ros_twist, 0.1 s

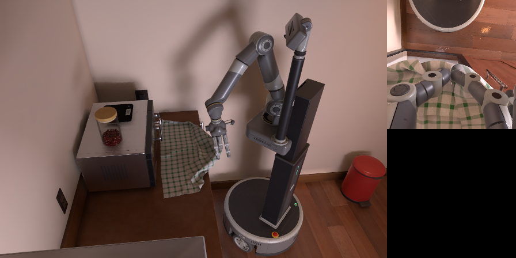R 232 309 994, -11 -9 -99, -74 67 2, 0, tips 0 -14 177, 30 106 172, 0 9 179, -30 100 174. Camera -479 1373 2166, 50 -58 -64, -77 -64 -1

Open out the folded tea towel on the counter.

twist: {linear: {x: -0.048, y: -0.041, z: -0.045}, angular: {x: -0.06, y: 0.09, z: 0.00}}
gripper: {position: 0.000}
thumb: {thumb_x: 0.000, thumb_y: 0.000, thumb_z: 0.000}
index: {index_x: 0.000, index_y: 0.000, index_z: 0.000}
middle: {middle_x: 0.000, middle_y: 0.000, middle_z: 0.000}
ring: {ring_x: 0.000, ring_y: 0.000, ring_z: 0.000}
